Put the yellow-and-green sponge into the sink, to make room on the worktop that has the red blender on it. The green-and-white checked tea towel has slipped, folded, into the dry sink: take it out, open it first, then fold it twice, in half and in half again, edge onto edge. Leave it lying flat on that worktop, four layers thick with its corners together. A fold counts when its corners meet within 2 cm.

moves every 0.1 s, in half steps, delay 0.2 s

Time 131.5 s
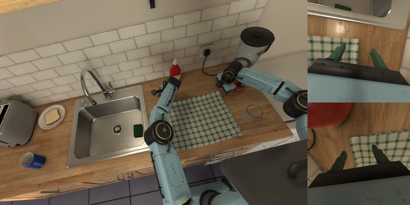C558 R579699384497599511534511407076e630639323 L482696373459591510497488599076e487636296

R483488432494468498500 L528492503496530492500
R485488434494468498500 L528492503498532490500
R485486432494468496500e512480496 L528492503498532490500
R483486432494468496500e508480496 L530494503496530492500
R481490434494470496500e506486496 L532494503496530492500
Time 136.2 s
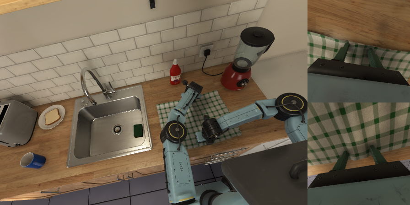C558 R545715310500600500598500519062e617641323 L530713382495596528598499520056e501648301

R500514502500500500490 L496512500498500502490
R502514502500500500490 L496512500498500502490
R502514500500498500490 L496512500498500500490
R502514500498500500490 L496512500498500500490
R500514500498500500490 L498512500498500502490
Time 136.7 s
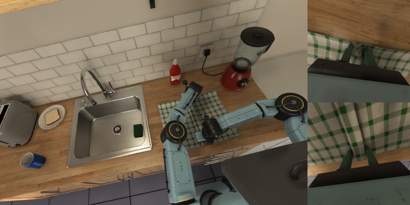C558 R545715310500600500598500519039e617641323 L530713382495596528598500520037e501648301

R502514502500500500490 L500512500498500502490
R502514500500500500490 L500512500498500500490
R502514500500500500490 L500512498498500500490
R500514500498500500492 L498512500500500500494
R500514500498500498494 L496512500500500500494
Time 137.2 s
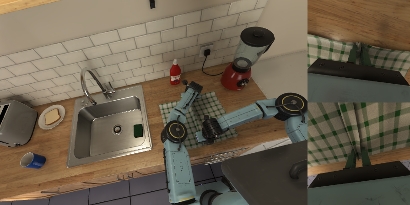C558 R545715310500600500598500519017e617641323 L530713382495596528598500520012e501648301

R502514500500500498495
hold
hold
hold
R502500500 L498498500498500502490
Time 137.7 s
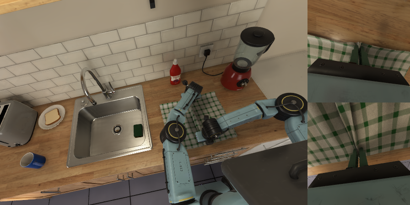C558 R545715310500600500598500519006e617641323 L530712382495596528598499519006e500648300

R502484500 L498484500
R502470498 L498472502e502480500
R502464496 L498462502e500476498
R500464496 L500462500e500478500
R500464498 L498464502e498480498
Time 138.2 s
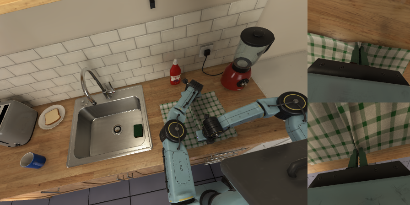C558 R545710310500600500598500519006e617640323 L530708382494596527598500519004e500645300

R500466498 L498466502e500482500
R500468498 L500468502e500486498
R500480498 L500478502e500488498
R500494498
hold
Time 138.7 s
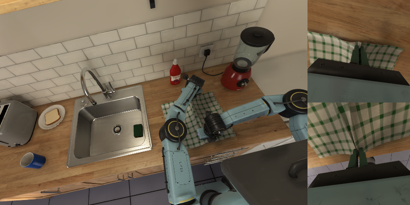C558 R545701310500600500598500519006e618634322 L530699382494596527598500519004e500640300

hold
hold
R502480498 L500480502504500498500
R504460498500500496500 L500458502506500496500
R504442498500500494500 L502440502508500494500
R504432498500498492500 L504432502510500492500
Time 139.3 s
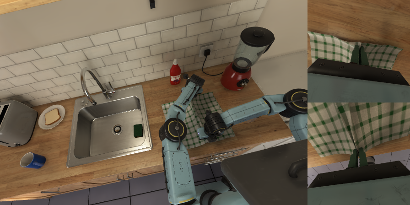C558 R545701310500600500598500519006e618633322 L530699382494596527598500519003e500639300

R504426498500498492500 L502426504510498492500
R506424498502500492500e494452484 L504424504510498492500e486460486
R510426498502500492500e496452482 L508424504512500492500e488460486
R516428500500500490500 L514426506514500490500e488466488
R528432503502500484500 L528432509512498486500e500474492
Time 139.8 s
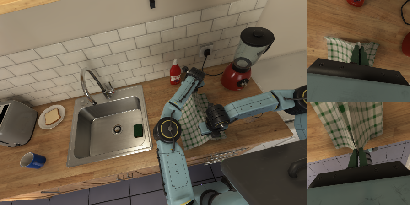C558 R547681310507600502598493519006e617623319 L531680382501594535598492520003e495630297

R542438507504500480500 L542438511510498480500
R556446507504500478500e514450476 L554446513510498478500
R562454509504500476500e517436466 L560454515510498476500
R564466511504500476500e517434462 L564464517510500476500
R562474511504500476500e519444464 L562474517510500478500
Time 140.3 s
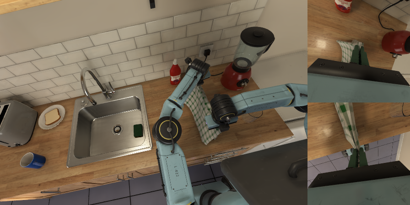C558 R556664312521598504596479519006e619611314 L540662384514589543595476519003e495623296

R562486509504500480500e522462476 L562486515508498480500
R562494509502500482500e524472482 L560494515506498480500
R562500511502500482500e522474480 L560500515506500480500
R560504511502502482500e520474476 L558506515506500482500
R554504509502502484500e516474478 L554506513506498484500
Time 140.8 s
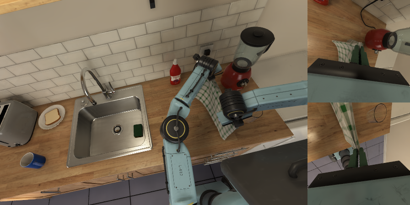C558 R572658315539592508590460518006e625598306 L557656387531582548588456517003e502625297

R548504507502500486500e516482486 L546504513504498486500
R530502503 L526502509504500490500
hold
L498500504
hold
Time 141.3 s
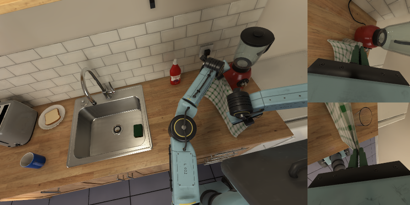C558 R585659318549586510585450517006e630593302 L570657389541576551582445516003e509628299

hold
hold
hold
hold
hold
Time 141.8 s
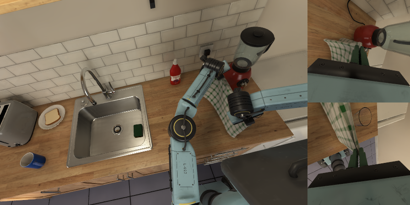C558 R585659318550586510585449517006e630593302 L570657389542575551582444515003e508629299

hold
hold
hold
hold
hold
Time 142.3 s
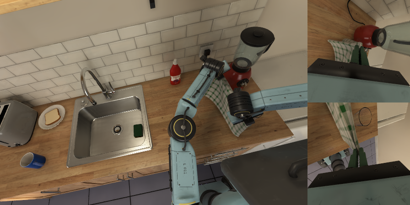C558 R585659318550586510585449517006e630593302 L570657389542575551582444515003e508629299

hold
hold
hold
hold
hold
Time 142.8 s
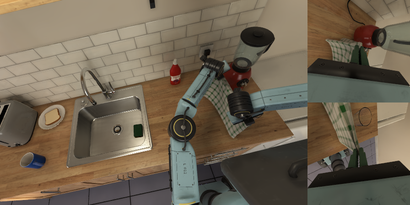C558 R585659318550586510585449517006e630593302 L570657389542575551582444515003e508629299

hold
hold
hold
hold
hold
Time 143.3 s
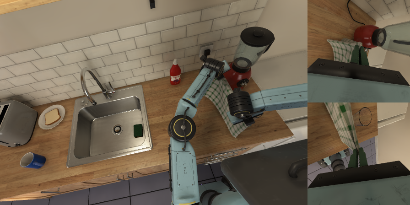C558 R585659318550586510585449517006e630593302 L570657389542575551582444515003e508629299

hold
hold
hold
hold
hold
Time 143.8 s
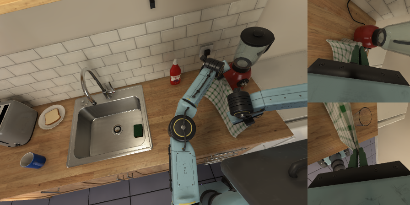C558 R585659318550586510585449517006e630593302 L570657389542575551582444515003e508629299

hold
hold
hold
hold
hold
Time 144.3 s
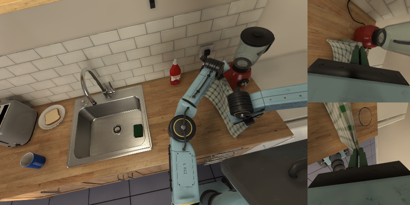C558 R585659318550586510585449517006e630593302 L570657389542575551582444515003e508629299

hold
hold
hold
R498512498 L496512502
R494526496 L492524502
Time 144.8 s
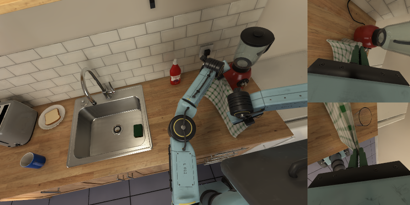C558 R585659318550586510585449517006e630593302 L570657389542575551582444515003e508629299

R488530496500500500500 L486530502
R484528496500500502500 L480528500
R474526493 L470524497500500502500
R464524491498500502500 L462524495498500502500
R458524491498500502500 L456524495496500502500
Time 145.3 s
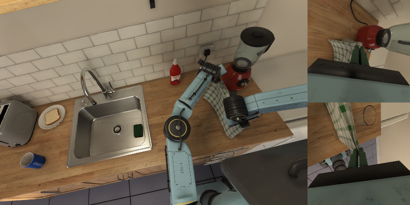C558 R582665317549587510585450516006e627595304 L567663389542575551582444515003e504631299

R458524491498500504500e460508503 L454524495
R458524489 L456522495498500502500
R458524489 L456524493498500502500
R458528489498500502500 L456528493498502502500e464506493
R456530491498500504500 L454530495498502502500
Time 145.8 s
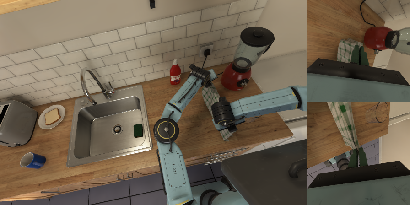C558 R572671315547588509586452517006e617598305 L557669387541577549583446516003e494633298

R454534491498500506500 L452530495498502502500
R452536489 L448536493496500502500
R450538489500500504500 L448538493
R450538487500500506500e456522499 L450538491498502502500
R452538487498500506500e458522497 L450536491498502502500
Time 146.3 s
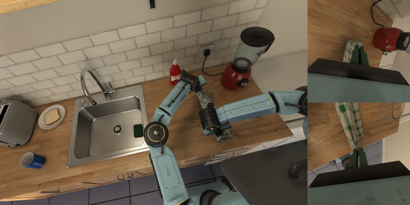C558 R559680313544589508588455517006e606604307 L543678384540580545584448517003e484637296

R452540489498500506500 L452536493496502500500
R454540491498500506500 L454540495496502500500
R460542491498500506500 L458540495
R464542491498500506500 L462540493498502500500
R466542491498500506500 L466540495498502500500
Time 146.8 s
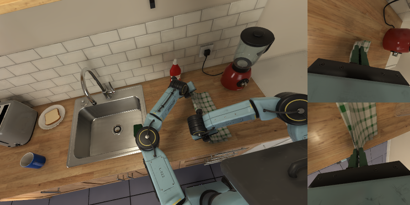C558 R546690310540592508590460518006e595611306 L531689382540581542585450517003e475642293

R466542493498500506500 L468542497496502500500
R470542493498500506500 L468542497e488518492
R470542493498500508500 L468538497498500498500e488516494
R472538493498500508500 L472534497498502498500
R476530494e490534506 L476530496
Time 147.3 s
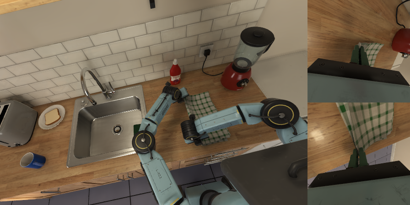C558 R538702308535594507592465518006e588619307 L522700380540583539585450516003e471648291

R482526494500500504500e492534508 L480524498498500500500
R484522494 L482520498
R482520494498500504500 L484518498
R482522494498500504500 L482520498500500500500
R484520494498500504500e492524502 L482518498
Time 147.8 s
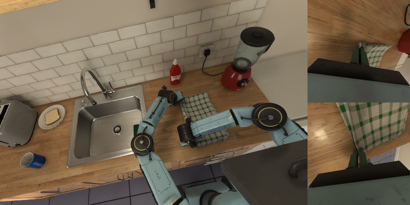C558 R532709307531595506593468518006e584627307 L516707379541583537585450517003e468652289

R490514496e498520504 L488512500
Re498510502 L494504500500500500500
hold
hold
hold
hold
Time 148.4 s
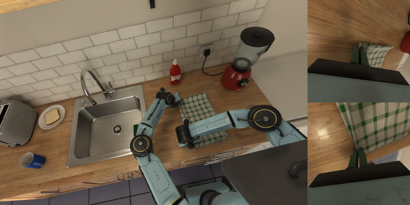C558 R529712307529596505594471518006e583631308 L514710379542583537585450517004e467655288

R500500498500500500524 L498502502500500500526
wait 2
R500498502 L500496500
R500496502
R496496500500500504500 L494496500500500504500
R490498498498500508500 L486496498498500506500
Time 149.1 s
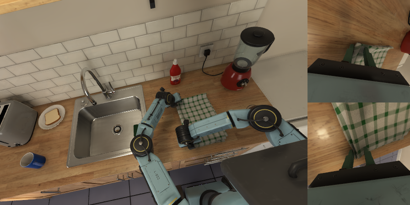C558 R529712306529596505594471518030e583631308 L514710379542583537585450517030e467655288

R490500498498500508500 L484496496498500506500
R490500498498500508500 L484500496498500506500
R488500498498500508500 L484500496498500506500
R488500498498500508500 L484498496498500506500
R490500498498500510500 L486496496500500508500
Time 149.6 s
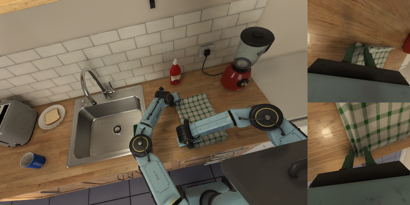C558 R527711306523597504595476519030e584630308 L510709378538585536587454517030e467653288

R490498496498500510500 L486496498500500508500
R490498498498500508500 L486496498498500506500
R490500498498500508500 L484496496498500506500
R488500498498500508500 L484492496498500506500
R490498498498500508500 L486484496498500508500
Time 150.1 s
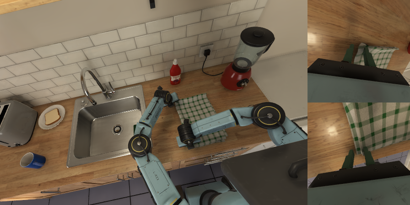C558 R525711305516599503597484519030e586631310 L507708378533588535590459517030e466651288

R490498498498500508500 L488472494498500508500
R490498498498500510500 L490462492498500508500e496468496
R490494498498500510500 L488456490498500508500e496462496
R492488500498500508500 L486454490498500508500
R492472500500500506500 L482456486498500508500
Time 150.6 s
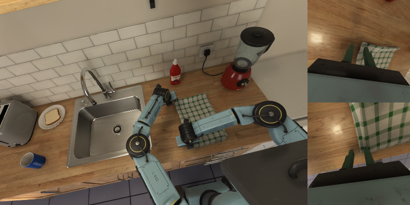C558 R522711305508600501598492519030e588631311 L503703376527590533592466518030e465646287

R494454502500500504500 L476462482498500508500
R500442504500500504500 L465466473
R508442506498500504500 L457470467
R532458511 L453472463
R556478519 L451474461
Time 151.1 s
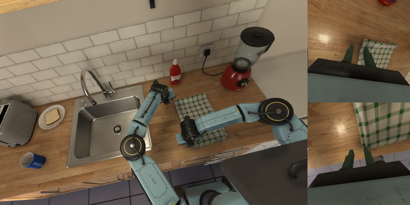C558 R520701305501600500598499519030e591626311 L497691371520592532594473519030e461639283

R574494525e572480521 L451474461
R584504524500500500500e578482520 L451474461
R586506524 L449474459
R587508526 L451474461
R584508524 L455478463
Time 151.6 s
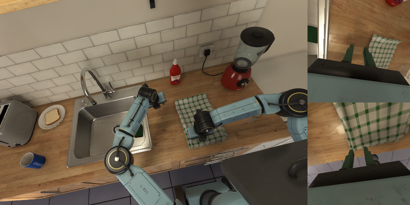C558 R536696310500600500598500519030e607621316 L483684361520592532594473519030e449636272

R578506522 L459478467
R564504519 L465482473e483490470
R548504515 L476486480
R526502507 L488492490
L496498498
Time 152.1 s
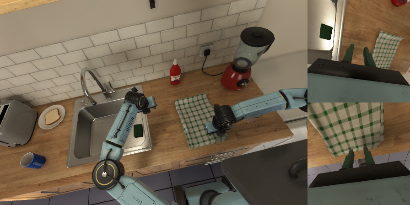C558 R557697316500600500598500519030e629621319 L472677351520592532594473519030e442635261

hold
hold
R496518500500500500540e490500500
R494536500500500500540
R490548500500500500538
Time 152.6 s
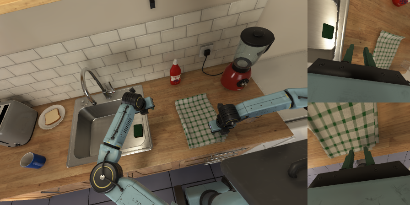C558 R560698317500600499598500519030e632621319 L470676350520592532594473519030e441634260

R490552500
R492544500
R494532500
R498524498
R500518498
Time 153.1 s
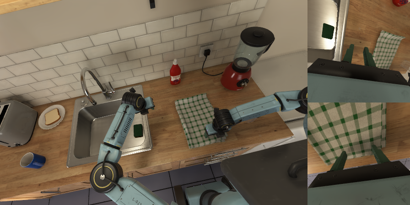C558 R558709317500600499598500519076e627626321 L470676350520592532594473519030e442634260

R500516500
R498514500
R500510500
hold
hold
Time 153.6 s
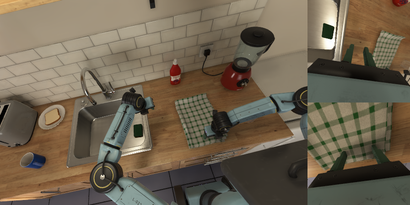C558 R558714317500600500598500519076e626629321 L470676350520592532594473519030e442634260

R496508496
R494510492
R492512486
R492510484
R492510482
